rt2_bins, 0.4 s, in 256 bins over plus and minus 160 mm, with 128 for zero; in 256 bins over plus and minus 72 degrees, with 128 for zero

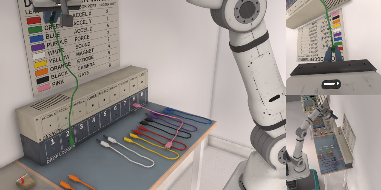R 620 288 1249, 76 -31 -57, 38 92 0, 10. Camera -14 752 1340, 54 -75 -39, -81 -58 0

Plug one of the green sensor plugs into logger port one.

0 118 155 126 128 128 123 255
